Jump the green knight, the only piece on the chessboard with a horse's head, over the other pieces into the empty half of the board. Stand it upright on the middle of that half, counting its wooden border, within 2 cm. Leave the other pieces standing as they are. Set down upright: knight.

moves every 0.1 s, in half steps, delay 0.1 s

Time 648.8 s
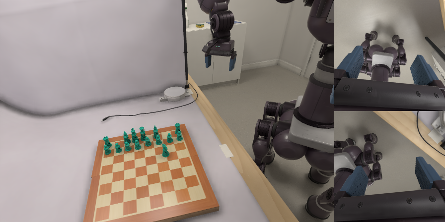C534 R547580442501600500417501556094e538468498 L607569340499600500417499555094e684528302

hold
E490497
E466490
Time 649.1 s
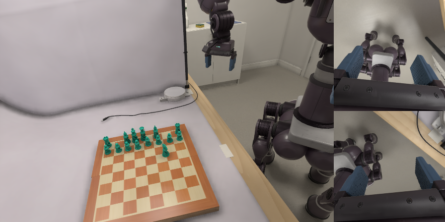C534 R547580442501600500417501556094e538468498 L607569340499600500417499555094e684528302

E433480
E401470
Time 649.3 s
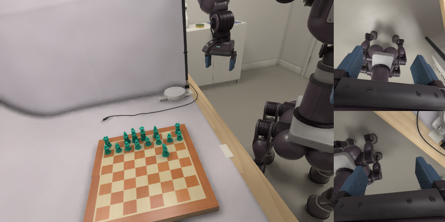C534 R547580442501600500417501556094e538468498 L607569340499600500417499555094e684528302

E379464
E373462
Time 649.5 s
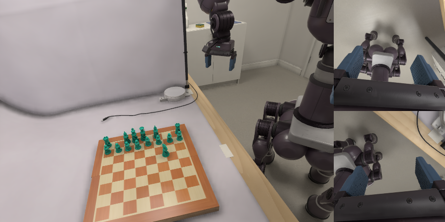C534 R547580442501600500417501556094e538468498 L607569340499600500417499555094e684528302

E383465
E410473
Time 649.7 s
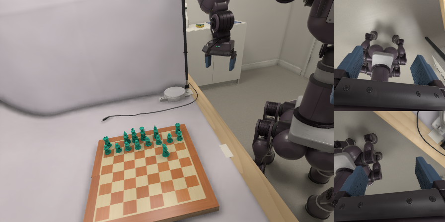C534 R547580442501600500417501556094e538468498 L607569340499600500417499555094e684528302

E445484
hold
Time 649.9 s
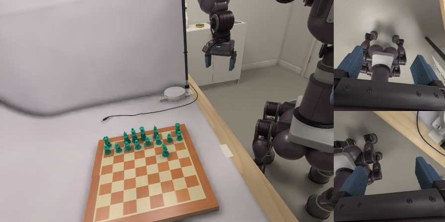C534 R547580442501600500417501556094e538468498 L607569340499600500417499555094e684528302

hold
hold
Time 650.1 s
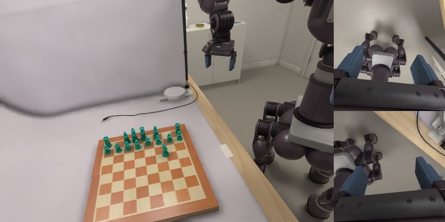C534 R547580442501600500417501556094e538468498 L607569340499600500417499555094e684528302

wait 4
R500500498
R503502494
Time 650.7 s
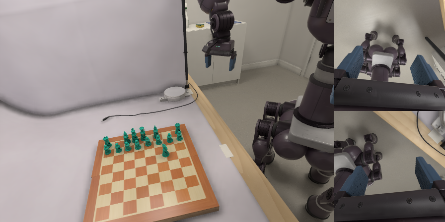C534 R547580442501600500417501556094e538468498 L607569340499600500417499555094e684528302

R505504489498500498500
R508508483498502498500
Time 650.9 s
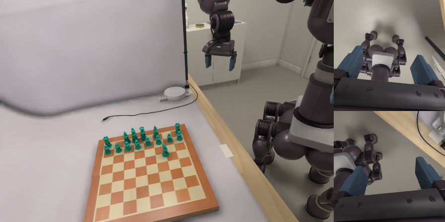C534 R548580441501600500417501556094e537469498 L607569340499600500417499555094e684528302

R510510477496502496500
R513510473496502496500
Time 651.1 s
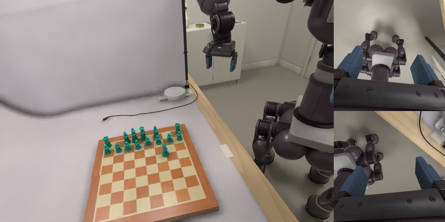C534 R549581439502600499417502556094e535473499 L607569340499600500417499555094e684528302

R515508466496504496500
R516510462494506497500
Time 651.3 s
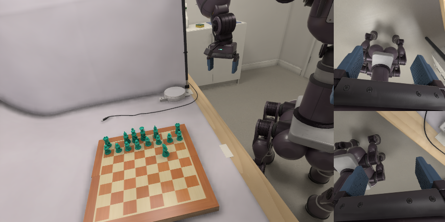C534 R550582436503600497418504557094e533478500 L607569340499600500417499555094e684528302

R516510460492508497500
R518508458491508495500e482564506
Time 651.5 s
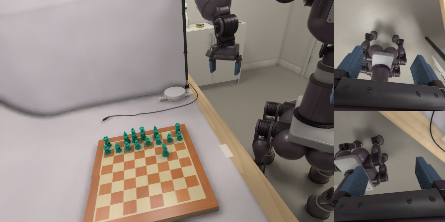C534 R552583432504600495419507559094e531484500 L607569340499600500417499555094e684528302

R517504454489510495500e485572512
R517504454489514495500e487580511
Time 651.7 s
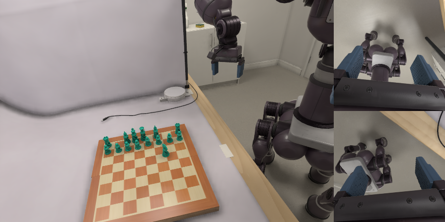C534 R554583427506599492421510561094e529492501 L607569340499600500417499555094e684528302

R515500454489516495500e493588511
R511496453487518495500e497592510
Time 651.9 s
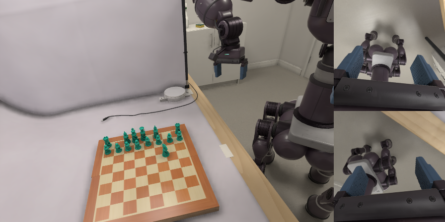C534 R556584422507599487425514565094e528501502 L607569340499600500417499555094e684528302

R508494457487522493500e503590512
R504492459487524493500e507592511
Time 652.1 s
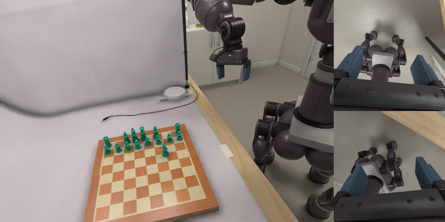C534 R557583417508598482430518569094e528511504 L607569340499600500417499555094e684528302

R500490464487526493500e514594515
R497488468487528493500e520592516
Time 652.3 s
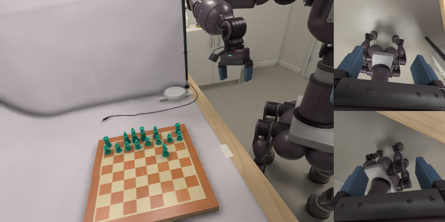C534 R557582413509597477437523574094e530521505 L607569340499600500417499555094e684529302

R491486475489532493500e524588516
R486486483489532493500e530584515
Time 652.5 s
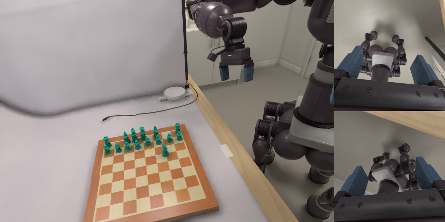C534 R556581409509596472447528580094e532530507 L607569340499600500417499555094e684528302

R483490488491534491500e534584515
R481490494491534491500e540582514
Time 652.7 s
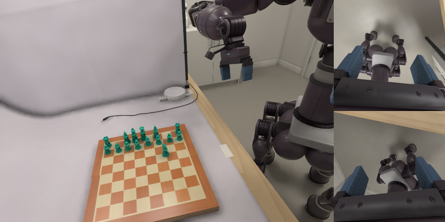C534 R555579408508594468458533585094e536539508 L607569340499600500417499555094e684528302

R480490500493534491500e539572512
R479492506495532490500e539564510
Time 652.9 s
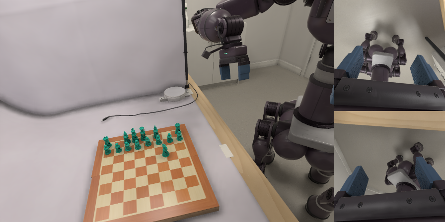C534 R553578407507593464470536588094e540547510 L607569340499600500417499555094e684528302

R479496508495530492500e539558510
R481498510495530492500e537552508
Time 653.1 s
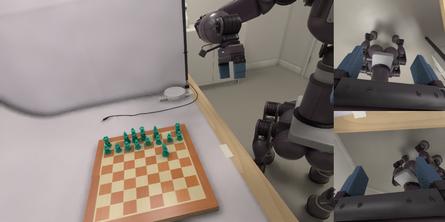C534 R550577408506592462482539590094e544553511 L607569340499600500417499555094e684528302

R481498512497526492500e535544507
R483500514499522492500e531536505
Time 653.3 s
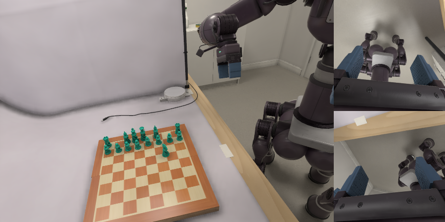C534 R548577409504591460493541591094e548558512 L607569340499600500417499555094e684528302

R485500514499520494500e527530505
R489502511500516496500e520524504
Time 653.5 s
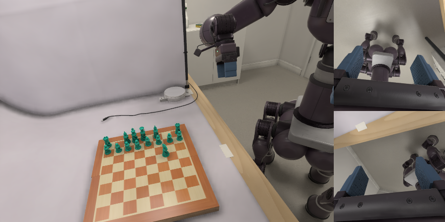C534 R547577411504591459501541591094e551561512 L607569340499600500417499555094e684528302

R493502509500512498500e517518504
R497500506500508498500e510510503
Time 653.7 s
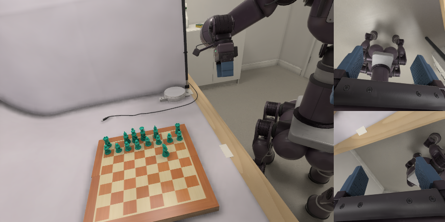C534 R545577412503591459507541591094e553563513 L607569340499600500417499555094e684528302

hold
hold
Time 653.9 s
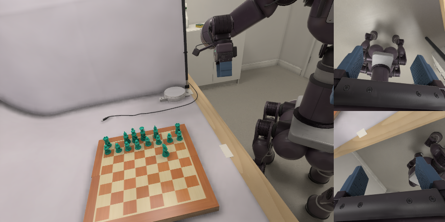C534 R545577412502591458509541591094e553564513 L607569340499600500417499555094e684528302

hold
hold
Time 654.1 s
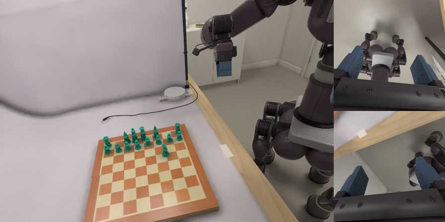C534 R545577412503591459509541591094e553564513 L607569340499600500417499555094e684528302

R502506478496502496466
R503512453489506493500
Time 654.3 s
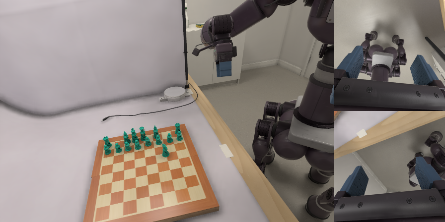C534 R545577412503591458510541591094e553565511 L607569340499600500417499555094e684528302

R501518432487512489500
R496518420487514489500
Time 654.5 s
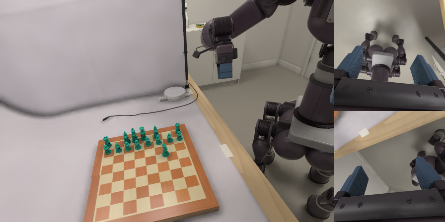C534 R546579406504589454514545588093e553569506 L607569340499600500417499555094e684528302

R489516415489516489500
R483514415491518491500
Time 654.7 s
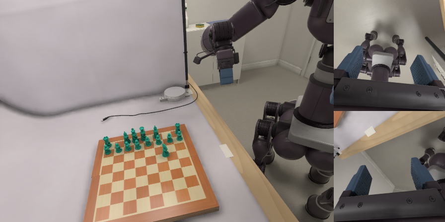C534 R545581397505587450520548585064e552573498 L607569340499600500417499555094e684528302

R478514418493520491500
R470512421497520492500
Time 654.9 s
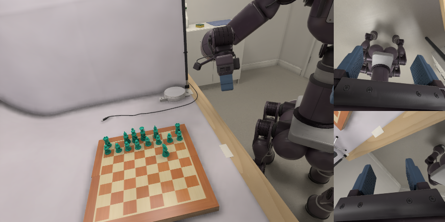C534 R543582388505585448528549582060e551577490 L607569340499600500417499555094e684528302

R462508423499522494500
R456504424501524494500
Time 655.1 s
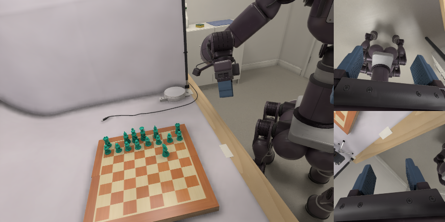C534 R540584379503585447535549580060e549578481 L607569340499600500417499555094e684528302

R451502429505524493500
R445498435508524495500
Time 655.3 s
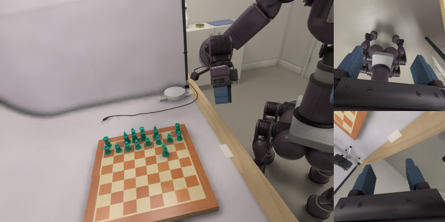C534 R535584371501585448543547577060e547579472 L607569340499600500417499555094e684528302

R440494442510524495500
R434490446514524495500
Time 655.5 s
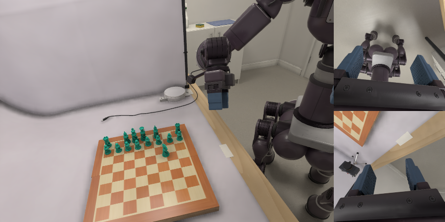C534 R529584364498587451551543574060e545577464 L607569340499600500417499555094e684528302

R431486453516524494500
R428484459518524494500
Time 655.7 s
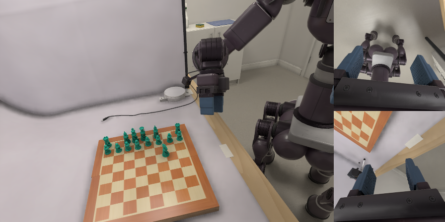C534 R522583359496590456558538572060e541574455 L607569340499600500417499555094e684528302

R426480467521524494500
R423474474523524494500
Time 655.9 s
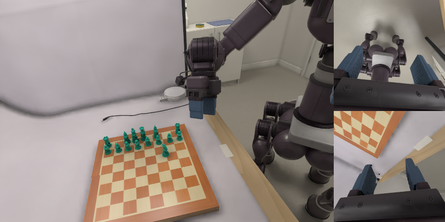C534 R514581354494593463565532569060e538569447 L607569340499600500417499555094e684528302

R424470484525524491500
R425468491527524491500
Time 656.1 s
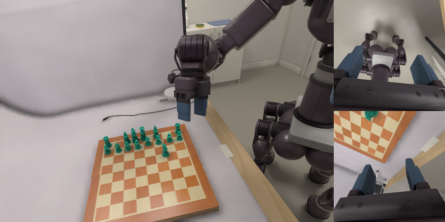C534 R506578352494596472572524565060e535563440 L607569340499600500417499555094e684528302

R425466497529522491500
R430464503529520491500
